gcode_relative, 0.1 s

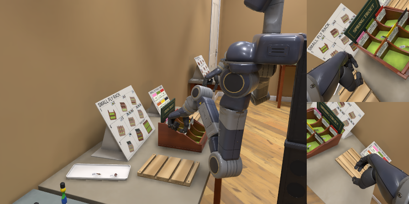R 416 -498 216, 0 1 -100, 91 42 0, 24, tips 15 27 124, 24 66 125, 7 66 125, -10 40 66, -21 39 59. L 380 30 120, 5 5 -100, -98 21 -4, 7, tips 18 -32 106, 18 -63 108, 6 -44 74, -10 -40 66, -21 -39 60. Base. Camera -114 1057 576, 50 -82 -26, -85 -52 0

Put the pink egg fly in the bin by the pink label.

T1 G91 G1 X0.0 Y0.0 Z0.0 A0.0 B0.0 C0.0 S23.8
T2 G91 G1 X-0.9 Y10.6 Z-1.9 A0.1 B-0.3 C4.0 S5.9
